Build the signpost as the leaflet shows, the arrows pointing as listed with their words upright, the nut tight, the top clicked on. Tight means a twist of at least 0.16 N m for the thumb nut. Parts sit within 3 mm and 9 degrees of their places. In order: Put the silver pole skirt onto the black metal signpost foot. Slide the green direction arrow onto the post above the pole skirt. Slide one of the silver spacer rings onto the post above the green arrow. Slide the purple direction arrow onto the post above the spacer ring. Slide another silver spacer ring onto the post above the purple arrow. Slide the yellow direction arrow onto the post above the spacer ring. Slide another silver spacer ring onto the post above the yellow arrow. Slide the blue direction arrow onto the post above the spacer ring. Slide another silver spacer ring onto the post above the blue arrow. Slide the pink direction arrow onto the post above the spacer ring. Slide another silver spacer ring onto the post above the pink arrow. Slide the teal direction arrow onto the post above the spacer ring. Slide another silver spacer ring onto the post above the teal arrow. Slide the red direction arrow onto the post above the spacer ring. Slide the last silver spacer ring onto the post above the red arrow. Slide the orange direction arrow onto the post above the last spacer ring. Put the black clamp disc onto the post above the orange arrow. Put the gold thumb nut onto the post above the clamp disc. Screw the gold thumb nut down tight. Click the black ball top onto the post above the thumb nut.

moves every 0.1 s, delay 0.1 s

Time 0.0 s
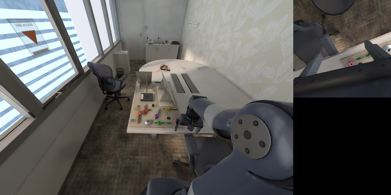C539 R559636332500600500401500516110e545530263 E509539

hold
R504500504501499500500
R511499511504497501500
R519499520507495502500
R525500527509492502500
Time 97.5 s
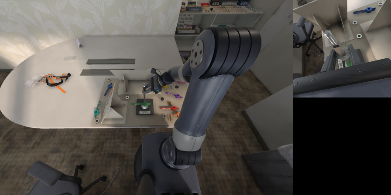C556 R496634350424565501501500600032e540531295 E500556

R500505500
R500505500
R500505500
R500505500
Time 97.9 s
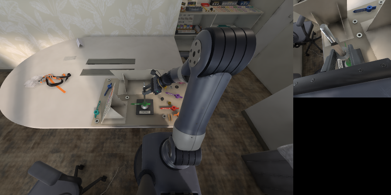C556 R496636350424565501501500600032e540532297 E500556

R500505500
R500506500
R500506500
R500505500
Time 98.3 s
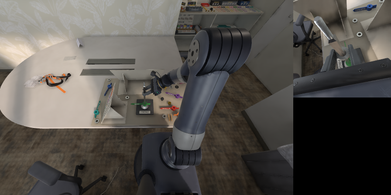C556 R496639350424565501501500600032e540533300 E500556

R500497500
hold
hold
hold
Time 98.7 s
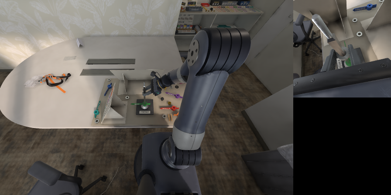C556 R496638350424565501501500600032e540532299 E500556

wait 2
R500500499
R500501499
R501503499
R501504500
R500505500
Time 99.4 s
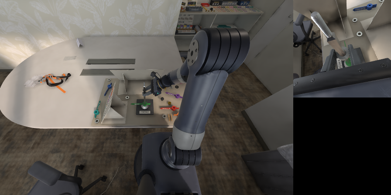C556 R496640350424565501501500600032e540533300 E500556

R500505499
R500505499
R501505499
R501505500
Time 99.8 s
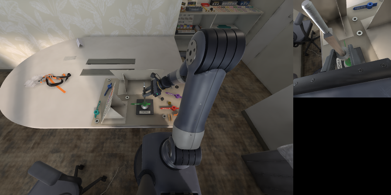C556 R496642350424565501501500600032e540534302 E500556

R500505500
R500505499
R500505499
R500505499
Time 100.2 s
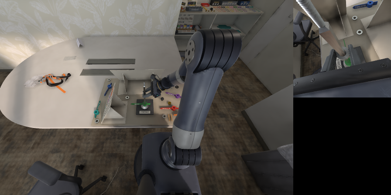C556 R496644350424565501501500600032e540535304 E500556

R501505499
R501506500
R500506500
R500505500
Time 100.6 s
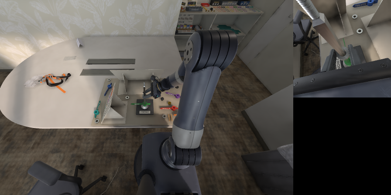C556 R496647350424565501501500600032e540536306 E500556

R500505499
R500505499
R501505499
R501505500
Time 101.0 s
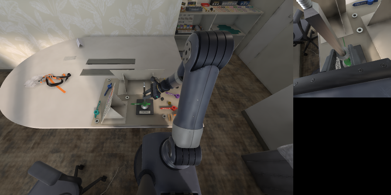C556 R496649350424565501501500600032e540538308 E500556

R500506500
R500505499
R500505499
R501505499
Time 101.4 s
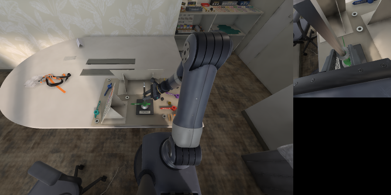C556 R496652350424565501501500600032e540539310 E500556

R501505500
R501505500
R500505499
R500506499
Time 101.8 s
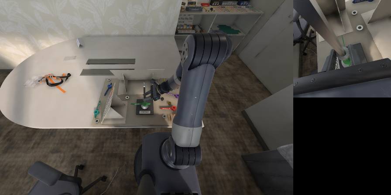C556 R496654350424565501501500600032e541540312 E500556

R501506499
R501505500
R501505500
R500505499
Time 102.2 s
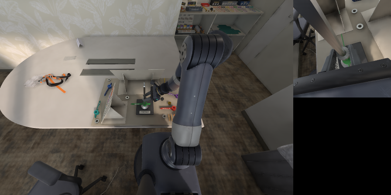C556 R496657350424565501501500600032e541542314 E500556

R500505499
R500505499
R501505499
R501505499
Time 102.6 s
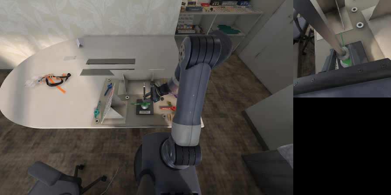C556 R496660350424565501501500600032e541544316 E500556

R501505499
R500505500
R500505500
R501506499
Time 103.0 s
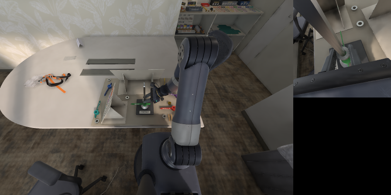C556 R496662350424565501501500600032e541545318 E500556

R501506499
R501505499
R500505499
R500505500
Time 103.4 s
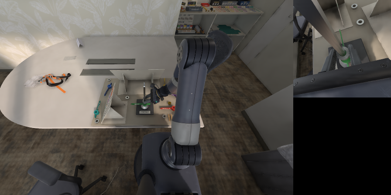C556 R497665349424565501501500600032e541547320 E500556

R500505500
R501505499
R501505499
R501505499
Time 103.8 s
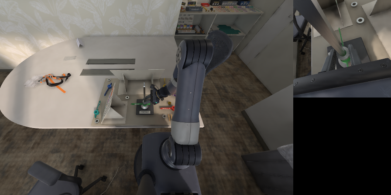C556 R497667350424565501501500600032e541549322 E500556

R500505500
R500505500
R500505499
R501505499
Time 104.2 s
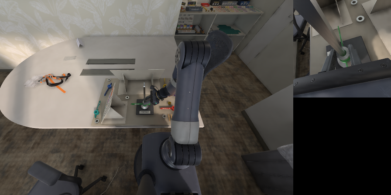C556 R496670350424565501501500600032e541551324 E500556

R501505499
R500505500
R500505499
R500504499
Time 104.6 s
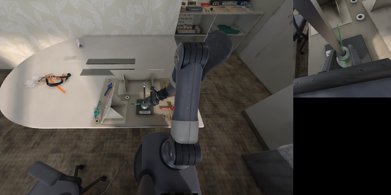C556 R496672350424565501501500600032e541553326 E500556

R501502499
R501499499
hold
hold
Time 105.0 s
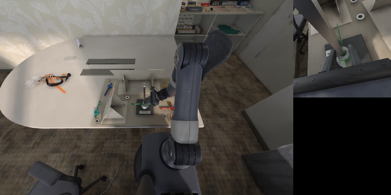C556 R497672350424565501501500600032e541553326 E500556

hold
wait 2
R500499500500500500516
hold
hold
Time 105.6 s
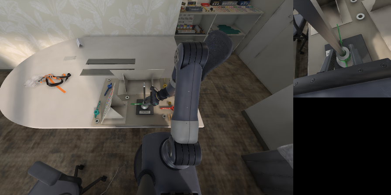C556 R496672350424565501501500600046e541553326 E500556

hold
R501500499
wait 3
R505495499
R511490499
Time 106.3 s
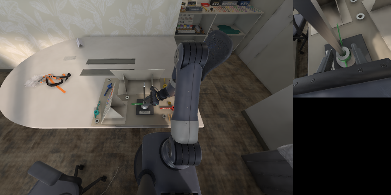C556 R497672350424565501501500600048e541552325 E500556

R519484499501500501500
R524481499500499500500
R532480501496500497500
R536482502492501494500
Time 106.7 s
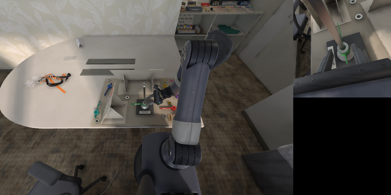C556 R506665349424565500501501600048e548547319 E500556

R534489503489502491500
R530495504488503489500
R526499504489504489500
R525501504489505488500
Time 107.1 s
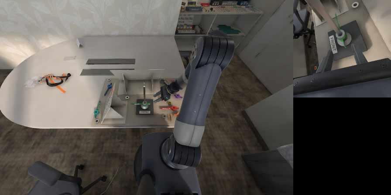C556 R520661351433574492506516598048e551544315 E500556

R523503504490505487500
R522503505491505487500
R522502505492506487500
R522502505493507486500
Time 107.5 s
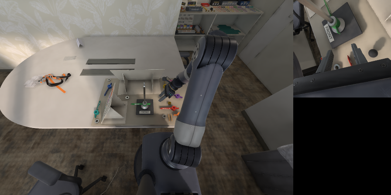C556 R530662353447583485518529594048e551543315 E500556

R522503505494507486500
R522503504495507486500
R522502505496508486500
R522502505497508486500
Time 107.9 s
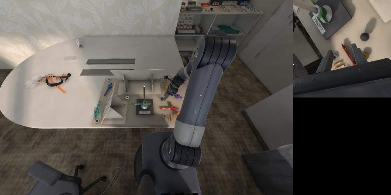C556 R540663355463591482535531588048e551543315 E500556

R522502505498509486500
R522502505499509486500
R523502505499509486500
R523502506500509486500
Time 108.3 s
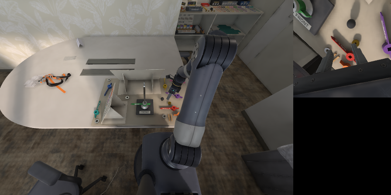C556 R549664358480597483552525582048e550543315 E500556

R524503508502508485500
R524505511503507485500
R527509518505502486500
R527514524505496488500
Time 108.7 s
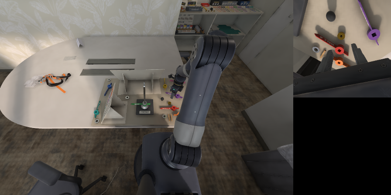C556 R560667362500599487565510575048e550545317 E500556

R520516525504490492500
R513516524502486496500
R508514519501486499500
R506512516501487500500
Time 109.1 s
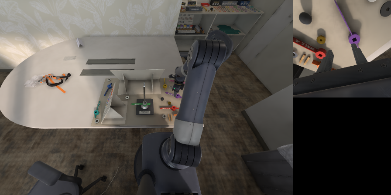C556 R568673373511599492553501585048e551552324 E500556

R505509512500490499500
R504507510500492499500
R502506507500494500500
R501503505501496500500
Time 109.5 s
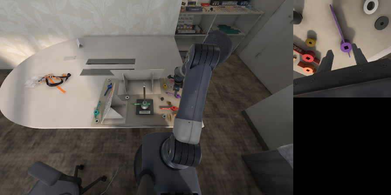C556 R569677378513599494540500592048e552556327 E500556

hold
hold
hold
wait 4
R499501499500500500483
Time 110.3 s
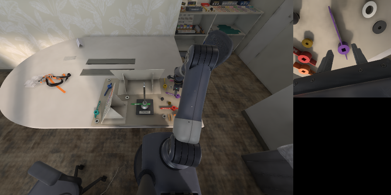C556 R570678379513599495538500592048e552556328 E500556

R498502499
R497503500
R497504500
R497504500500500501495
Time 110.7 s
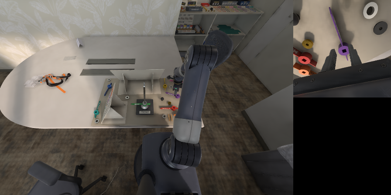C556 R569679379513599495538500592031e552557329 E500556

R496504501
R496504501
R497504501
R498504500
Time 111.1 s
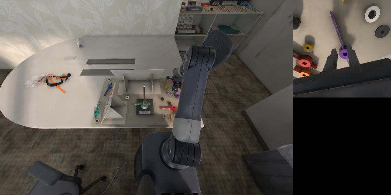C556 R567681380512599495538500592026e551559330 E500556

R497504500
R497503500
R497503501
R497504501
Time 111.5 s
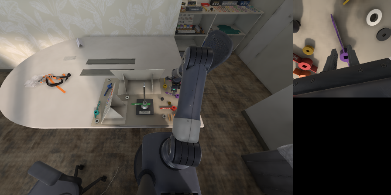C556 R566683381512599495538500592026e550560331 E500556

R497504500500500500497
R497504500500500501507
R496504500
R497504500
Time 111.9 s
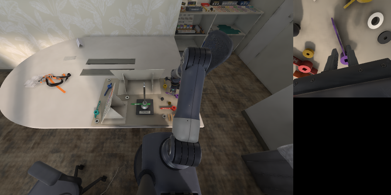C556 R564685381512599494538501592023e550561332 E500556

R497503501
R497503501
R496504500
R497504500
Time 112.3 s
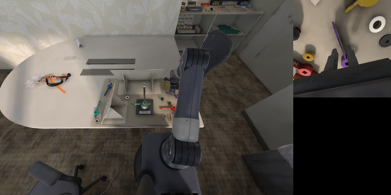C556 R563687382511599494538501592023e549563333 E500556

R497504501
R497504501
R497504500
R497504500
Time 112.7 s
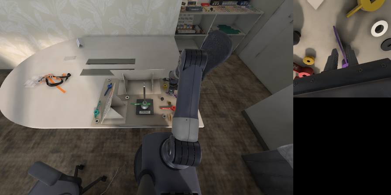C556 R561689382512599494538501592023e548564334 E500556

R497504500
R498503500
hold
hold
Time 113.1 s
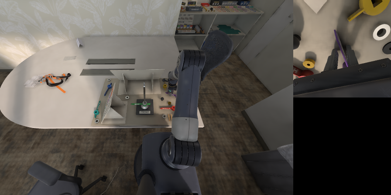C556 R560691383512599494538501592023e548565335 E500556

hold
R500499499501500501477
hold
R500499499500500500500
hold
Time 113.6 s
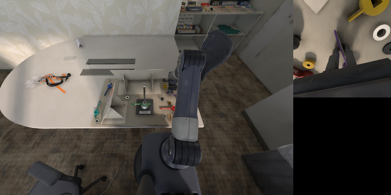C556 R560691383511599495538500592009e548565335 E500556

hold
hold
hold
hold
R502493498500499500500
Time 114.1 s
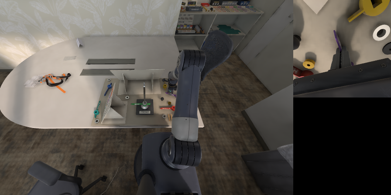C556 R560691383511599495538500592002e548565335 E500556

R503485497
R508477495500498500500
R513472492500495500500
R514468487500491500500
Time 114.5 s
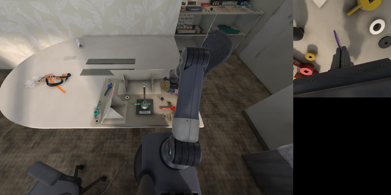C556 R563682381511599496534500594002e550559330 E500556

R511466483500487500500
R505469482500484500500
R499475483500483500500
R496478484500483500500
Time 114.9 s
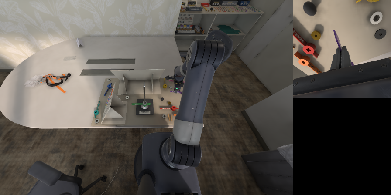C556 R566670374512599499512500599002e550547320 E500556

R495479485500483500500
R495481485500483500500
R495482485500483500500
R495483485499483500500
